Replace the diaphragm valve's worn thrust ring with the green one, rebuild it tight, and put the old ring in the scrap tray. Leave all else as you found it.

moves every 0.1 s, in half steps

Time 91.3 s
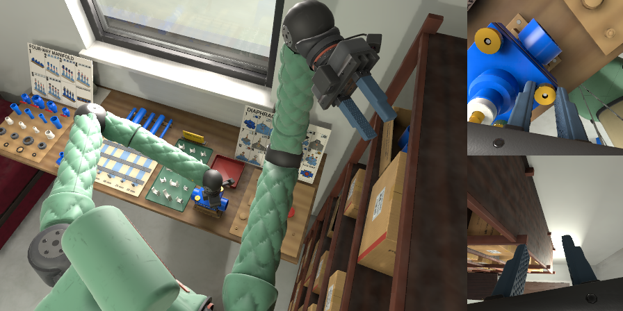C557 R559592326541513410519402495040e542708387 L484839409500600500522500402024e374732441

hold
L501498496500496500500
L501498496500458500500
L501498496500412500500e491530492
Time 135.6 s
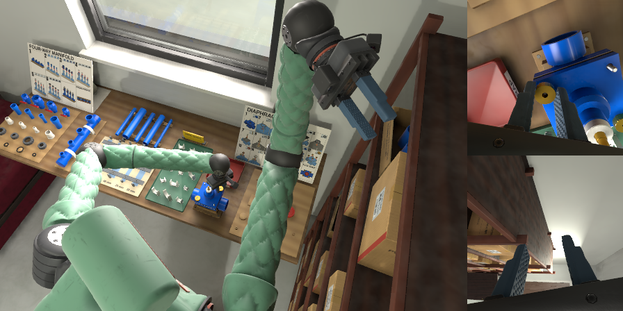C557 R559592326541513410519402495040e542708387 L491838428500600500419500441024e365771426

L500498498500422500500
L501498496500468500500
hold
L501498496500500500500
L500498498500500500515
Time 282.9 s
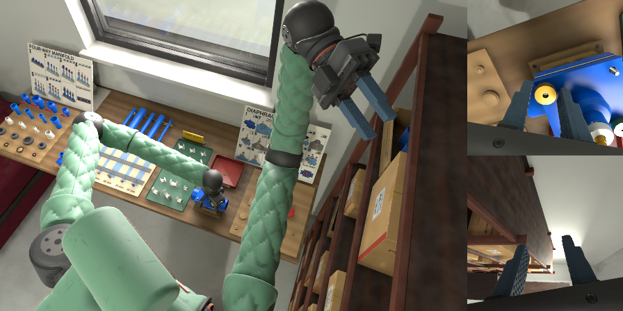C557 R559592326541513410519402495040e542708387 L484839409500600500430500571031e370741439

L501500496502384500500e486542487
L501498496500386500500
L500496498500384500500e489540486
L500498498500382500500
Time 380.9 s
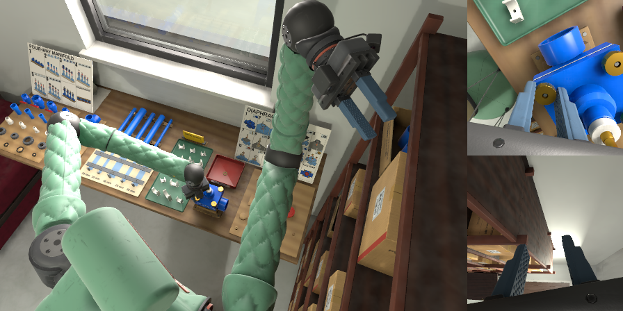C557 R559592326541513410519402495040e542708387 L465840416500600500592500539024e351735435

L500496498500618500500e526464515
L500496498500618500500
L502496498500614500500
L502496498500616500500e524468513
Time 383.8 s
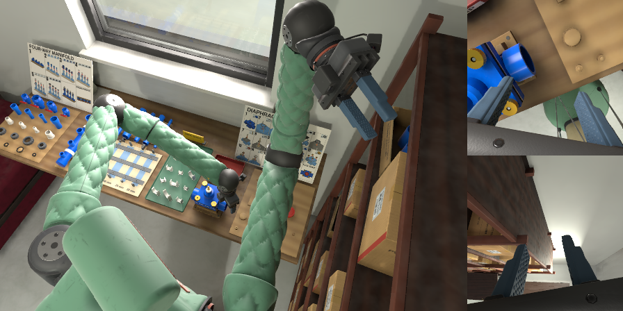C557 R559592327541513410519402495040e542708387 L503833406500600500552500415075e396724444

L633534505500468500500e627550486
L631534505502468498500
L635534506502468498500
L635534508502468498500
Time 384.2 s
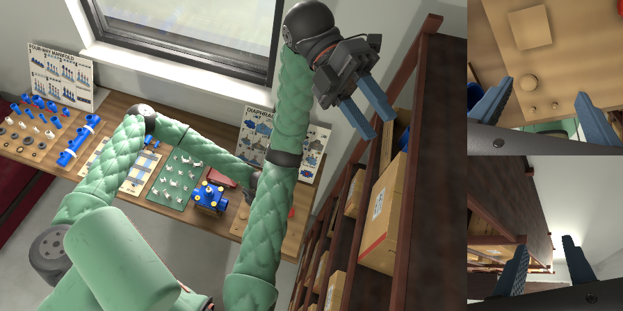C557 R559592326541513410519402495040e542708387 L532841408499600500571500430075e423733440

L633534507500470498500
L633534507500470498500
L621532507502472498500
L605530506502474498500
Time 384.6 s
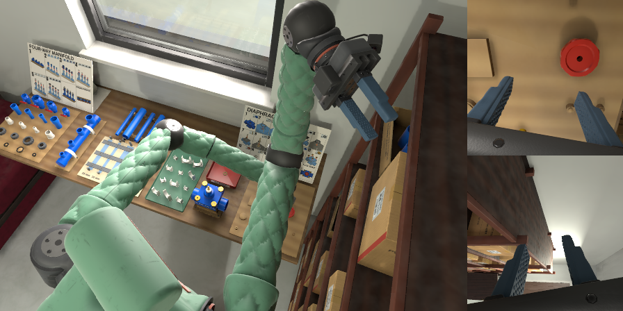C557 R559593326541513410519402495040e542708387 L560849409499600499585500447075e446743431

L574534506502482498500
L542540504502490498500
L515532505502496498500
L502516502500498498500
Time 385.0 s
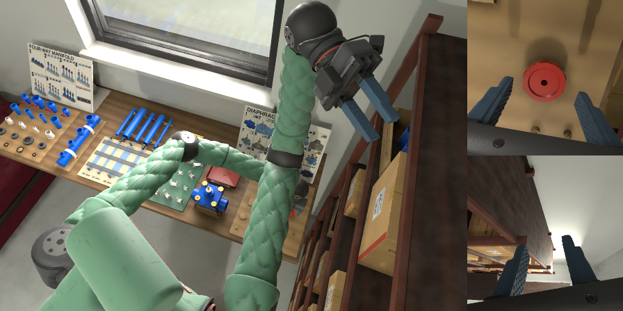C557 R560593326541513410519402495040e542708387 L572857410499600500589501455075e457749424

hold
hold
hold
hold
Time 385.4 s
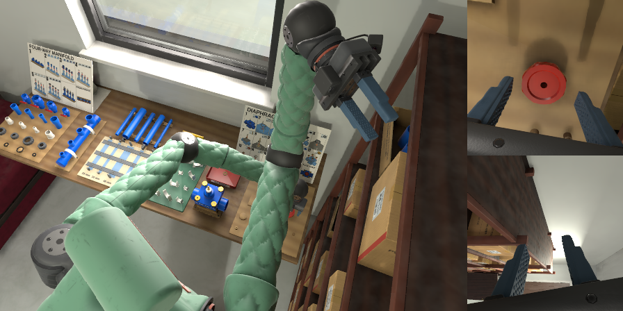C557 R559593326541513410519402495040e542708387 L571857410500600500590500455075e457750423

hold
hold
L494496501
hold
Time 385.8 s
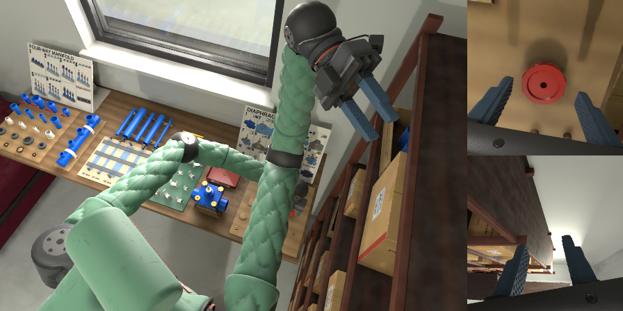C557 R560593326541513410519402495040e542708387 L571857410500600500589500455075e456750424

hold
hold
hold
L498506500
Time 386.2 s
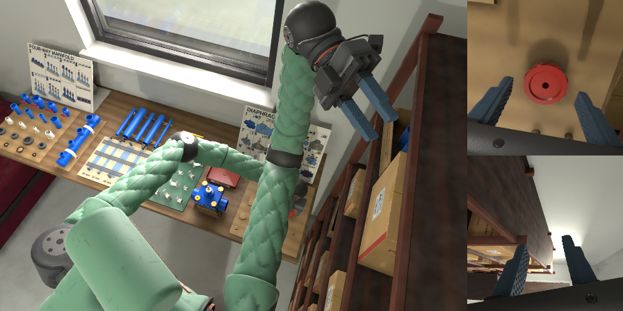C557 R559593326541513410519402495040e542708387 L571857410500600500589500455075e456750424

L498516500
L498524500
L498526500
L498518500
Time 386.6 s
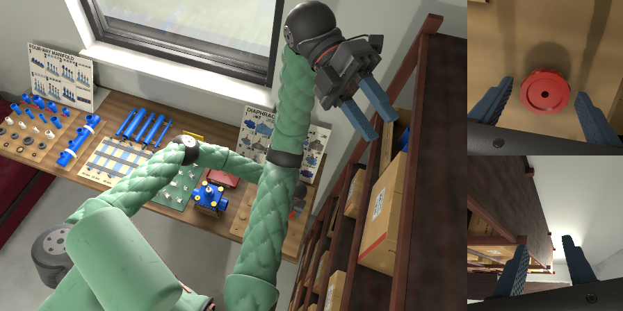C557 R559593326541513410519402495040e542708387 L571863411500600500589500455075e457753422

L496508499500500500471
hold
hold
L498496498
hold
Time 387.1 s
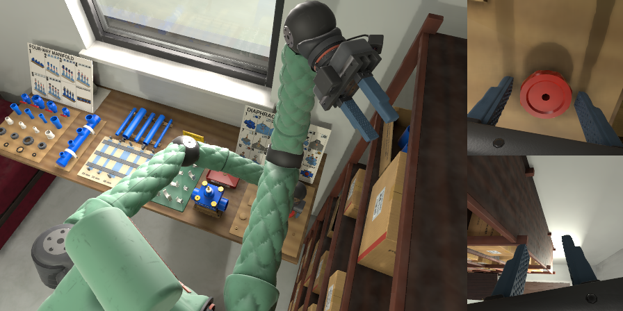C557 R559593326541513410519402495040e542708387 L571864411500600500589500455075e457754422

hold
hold
hold
L498494500
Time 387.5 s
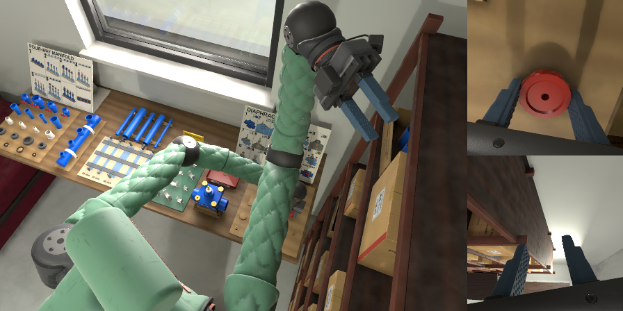C557 R559593326541513410519402495040e542708387 L571864411500600500589500455055e457754422

L496474499
L490452500500498498500
L471444505500492498500
L447450508500486500500
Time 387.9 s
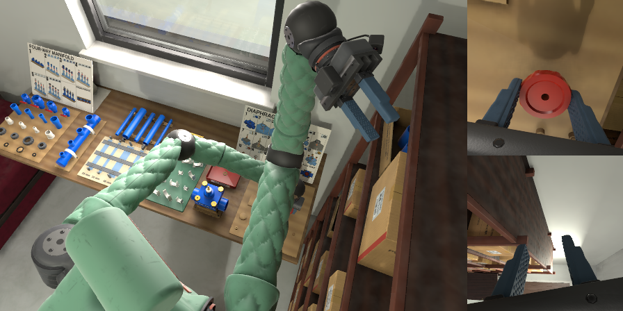C557 R560593326541513410519402495040e542708387 L567855411501600500591500459055e453749426

L420446513500480502500
L397440517500472500500
L386436519500470500500
L382436520498468502500e392462540
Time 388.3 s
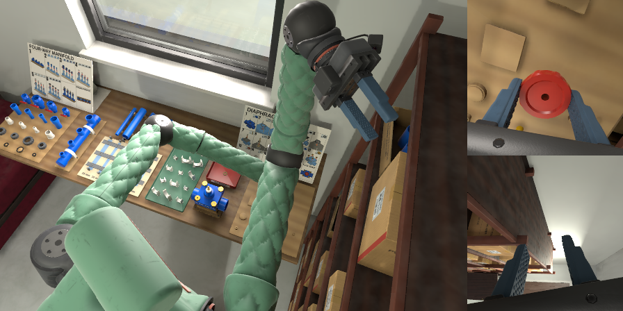C557 R559593326541513410519402495040e542708387 L546843415501600501597500477055e434741436

L384436518498468502500e394460534
L384436520500468502500
L384436518500470502500
L382434520500468500500
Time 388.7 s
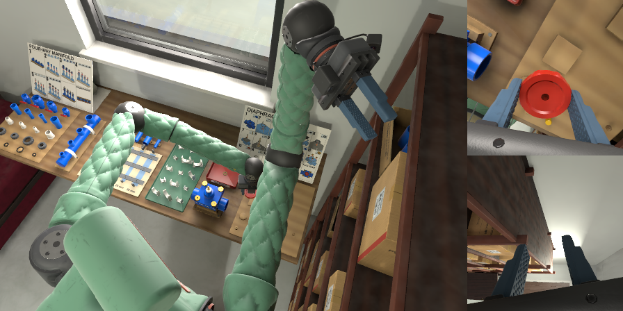C557 R559592326541513410519402495040e542708387 L522830420500600501600500500055e409731443

L380436520500468500500
L382436520500468502500
L382438518498468502500e383468496
L385444516498468502500e384468490
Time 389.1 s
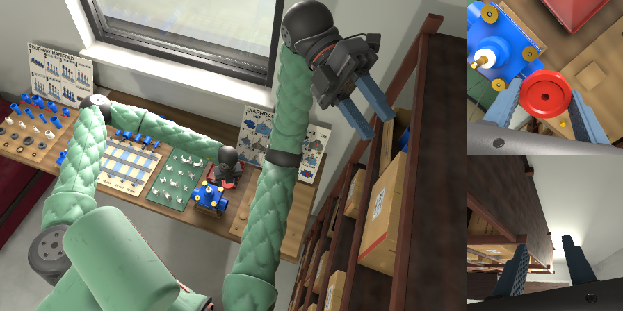C557 R558592326541513410519402495040e542708387 L496817424501600500597499524055e381723444

L386460519500470502500e385474484
L393478518500472502500
L422492511500480502500
L450500507500488502500
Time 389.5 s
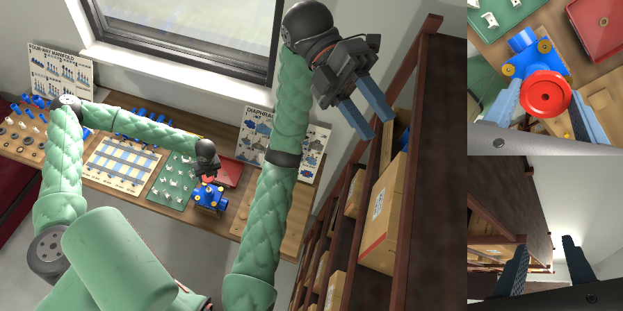C557 R558592326541513410519402495040e543708387 L477813428500600500592500540055e359719439

L477504502
L494504501500498500500
hold
hold
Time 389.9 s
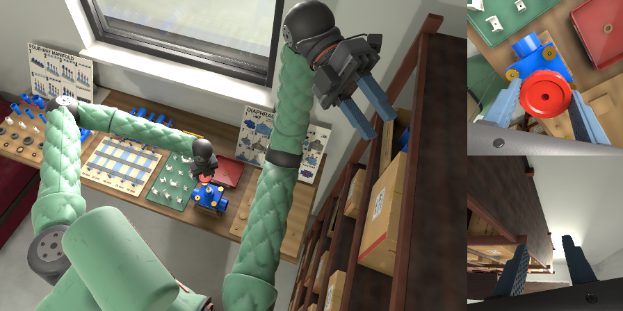C557 R559593327541513410519402495040e543708387 L475815429500600500591500542055e355719438

hold
hold
hold
L503498494
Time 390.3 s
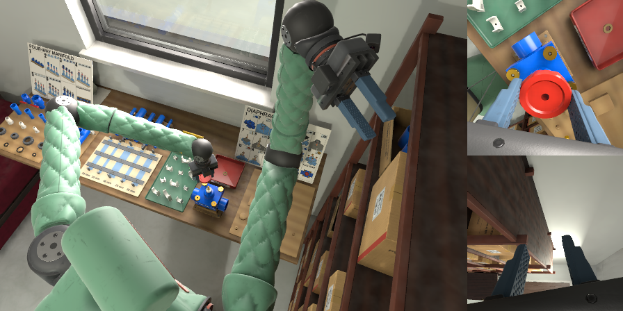C557 R558592326541513410519402495040e542708387 L474815429500600500591500542055e355719438

L505498493
hold
hold
hold
hold
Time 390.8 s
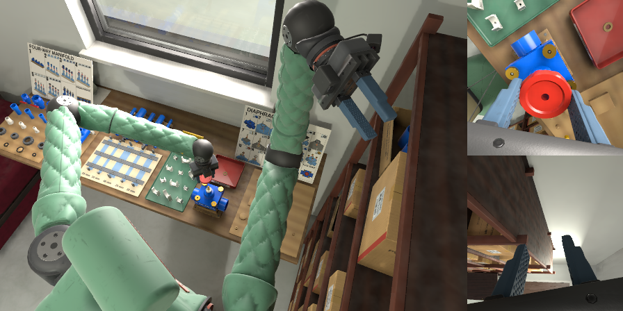C557 R559592326541513410519402495040e542708387 L475815428500600500591500542055e356720439

L508500479
L517506463
L517514463
L511520476
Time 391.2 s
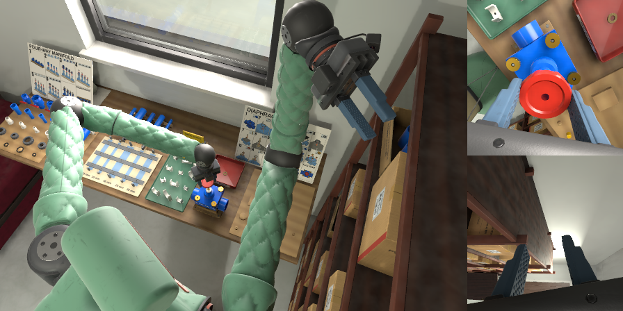C557 R559592326541513410519402495040e542708387 L477816423500600500591500542055e359721439

L507520487
L501518494
L498520498
L499524496
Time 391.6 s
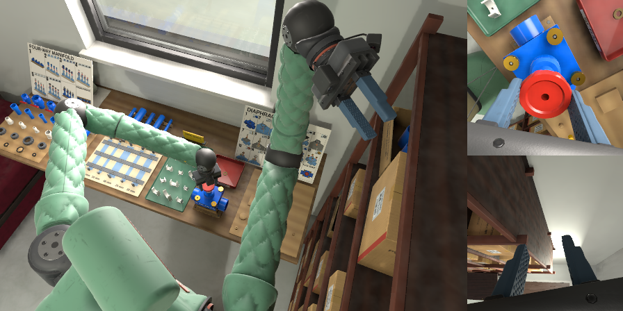C557 R559592326541513410519402495040e542708387 L478821422500600500591500542055e360724439

L501522496e514510503
L503516496
L502512498
L501512496
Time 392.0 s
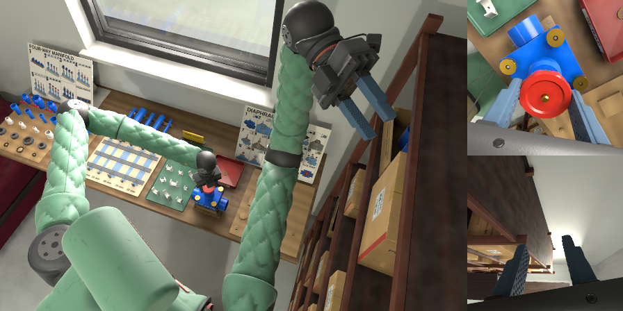C557 R559592326541513410519402495040e542708387 L478825422500600500591500542055e362725440

L501512496
hold
hold
hold
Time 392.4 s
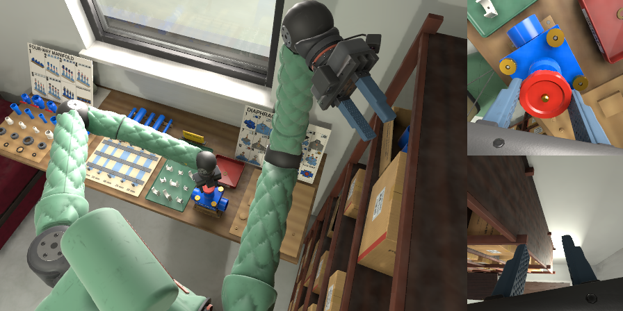C557 R558592326541513410519402495040e542708387 L478825422500600500591500542055e362725440

L501506496
L501498496
L501494496
L501492496
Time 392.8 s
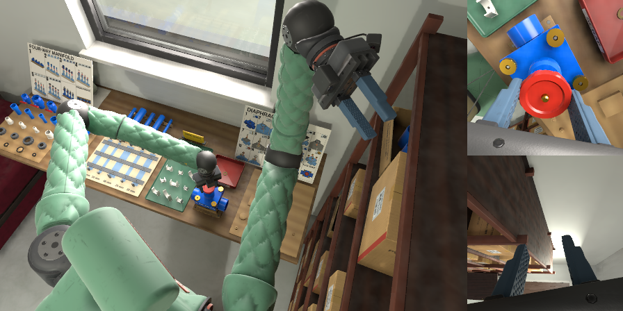C557 R559593327541513410519402495040e542708387 L478825422500600500591500542055e362726440

hold
hold
hold
L501494496
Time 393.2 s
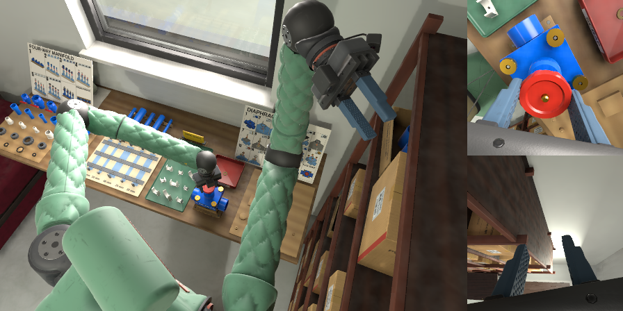C557 R559592326541513410519402495040e542708387 L478825422500600500591500542055e362725440

hold
hold
L501496496
L501498496500500500514
L501498496500500500513
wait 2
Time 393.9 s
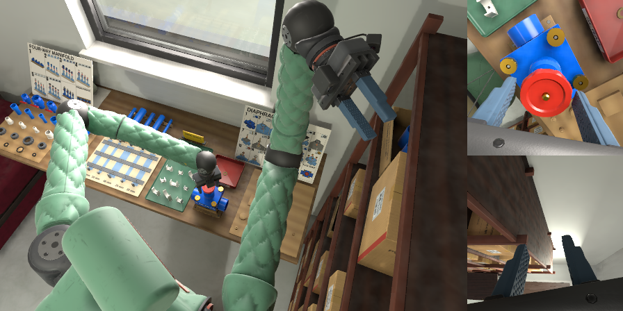C557 R559592326541513410519402495040e542708387 L478825422500600500591500542068e361725440

L500494498
L500474498
L503454496
L508448491
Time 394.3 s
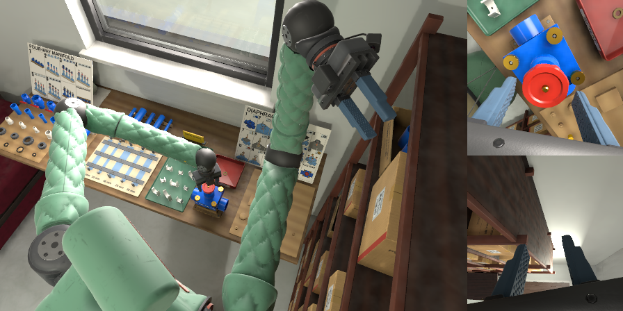C557 R559592327541513410519402495040e542708387 L478819421500600500591500542068e361723440

L520458483
L543478468
L566498452500500502464e580512518
L582524443e607526517
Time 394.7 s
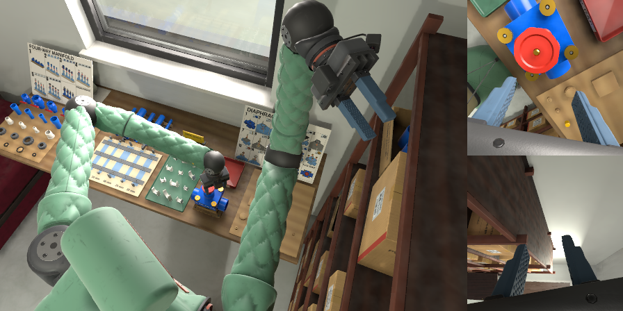C557 R559592326541513410519402495040e543708387 L489816414500600500591500542066e370723442

L589546440e612542511
L590562434e615558504
L589570432e613564497
L586568435502500498500e610560491
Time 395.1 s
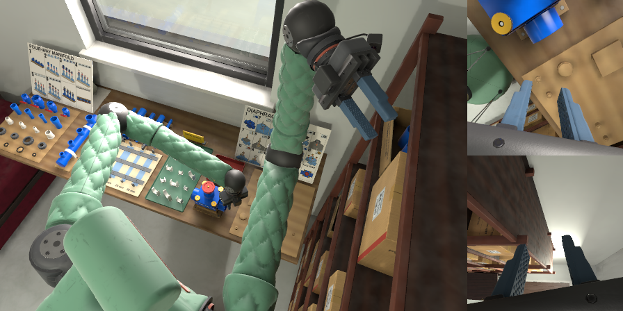C557 R559592327541513410519402495040e542708387 L507830401499600499591501542032e394733443

L586568435
L590570434
L589570438
L583566441
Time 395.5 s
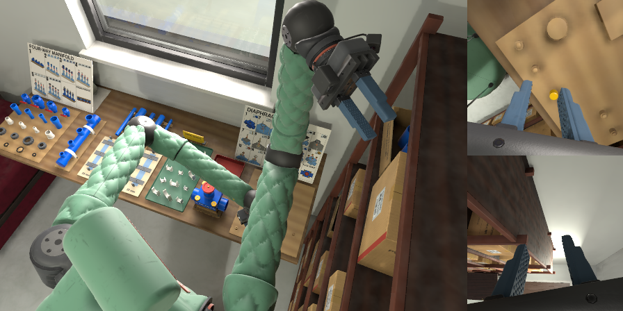C557 R559592326541513410519402495040e542708387 L526846388499600500591501542032e417746438

L569558450
L545554468
L522548482
L505530493
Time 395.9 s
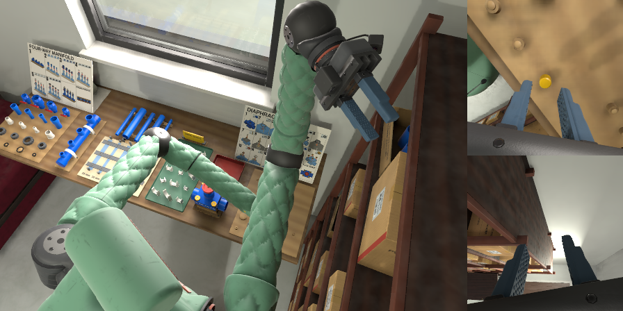C557 R559593326541513410519402495040e542708387 L535857382499600500591500542032e429755432

L498512498
L498502500
hold
hold
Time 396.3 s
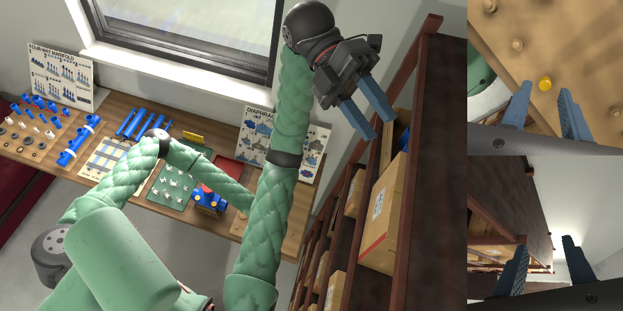C557 R559592326541513410519402495040e542708387 L535858382500600500591500542032e430756432

hold
hold
hold
L496498499
hold
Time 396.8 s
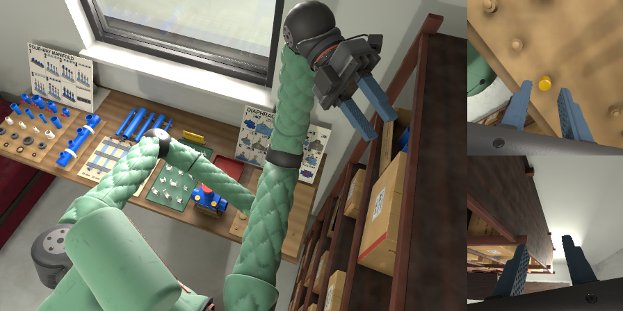C557 R559593326541513410519402495040e542708387 L535858382500600500591500542032e429756432

hold
hold
L500506498
L500516498
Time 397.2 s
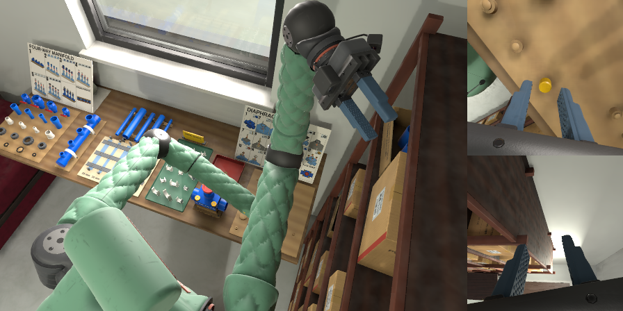C557 R559592326541513410519402495040e542708387 L535859382500600500591500542032e429757432

L498524498
L498524500
L500516500
L500506498500500500476
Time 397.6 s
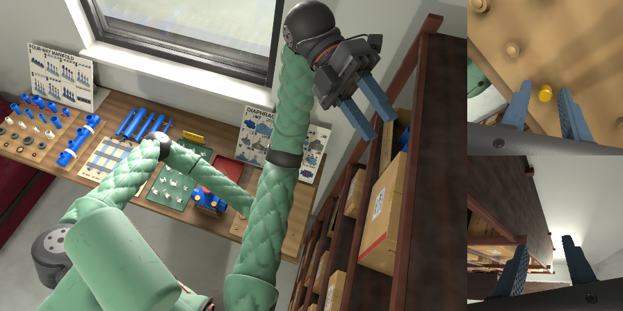C557 R559592326541513410519402495040e542708387 L535864382500600500591500542032e430759431

hold
hold
hold
L498494500
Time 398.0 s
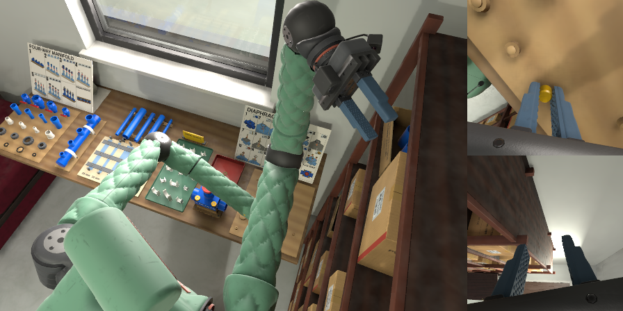C557 R559592326541513410519402495040e542708387 L535864382500600500591500542015e430760431

L498472500
L493448503
L475436515
L451432531e450452529
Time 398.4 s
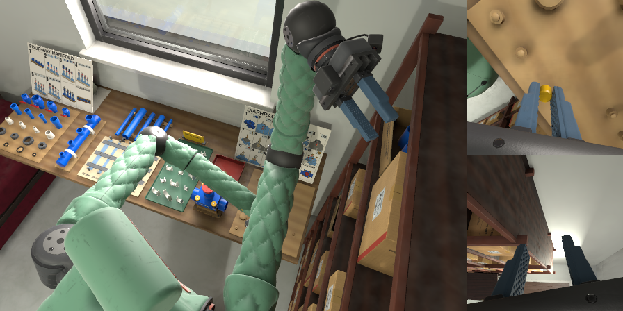C557 R559593326541513410519402495040e542708387 L531854385500600500591500542015e427755433

L430426546
L418418555
L411412560
L409410560
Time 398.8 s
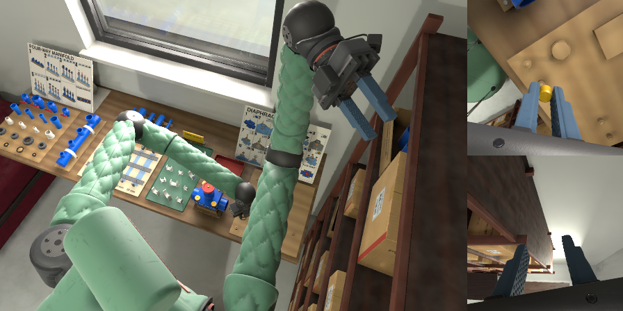C557 R559592326541513410519402495040e542708387 L514837397500600500591500542015e407741441

L411412558
L413412559e390434511
L413410561e393434504
L413418559e397442496
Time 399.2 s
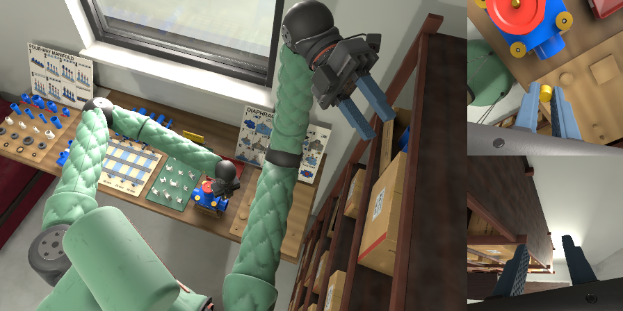C557 R559592326541513410519402495040e542708387 L495818410500600500591500542015e383727443

L414438557e396454490
L418462553e403470485
L437484543e434490485
L460498527e461498490
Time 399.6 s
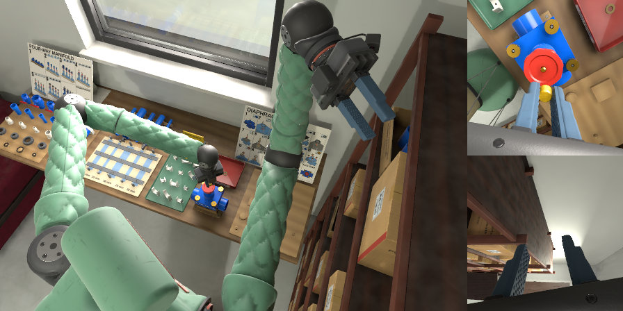C557 R558592326541513410519402495040e542708387 L479812421500600500591500542015e362719440

L481502515
L495504503
hold
hold
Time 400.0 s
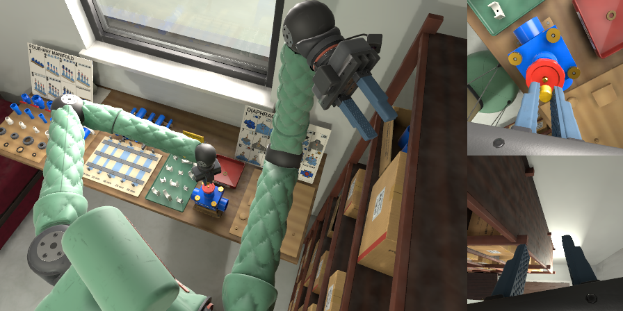C557 R559593326541513410519402495040e543708387 L478813422500600500591500542015e360719440

hold
hold
hold
hold
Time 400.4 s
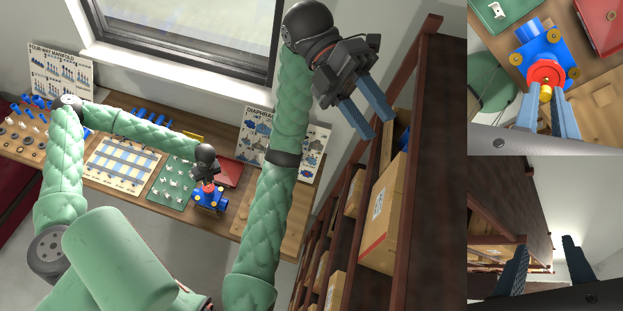C557 R558592326541513410519402495040e542708387 L478813422500600500591500542015e359719440

L503498496
hold
L503496496
hold
hold
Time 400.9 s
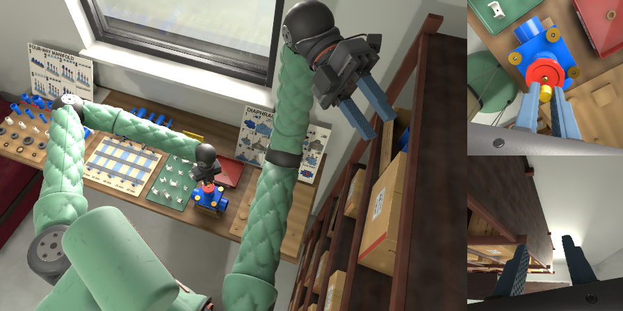C557 R559592326541513410519402495040e542708387 L478813422500600500591500542015e360719440

L501516496
L500534498
L500536498
L500526498
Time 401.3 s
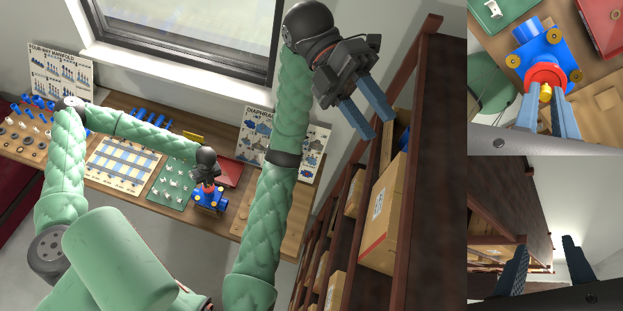C557 R559592326541513410519402495040e542708387 L478817422500600500591500542015e361722440

L500518498
L500514498
L501512496
L501512496
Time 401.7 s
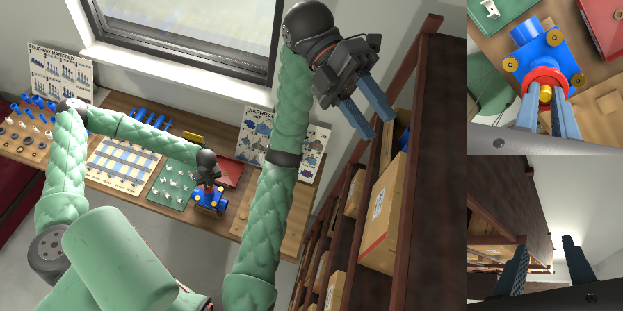C557 R559592326541513410519402495040e542708387 L478822422500600500591500542015e361724440

L501512496
hold
hold
L501506496
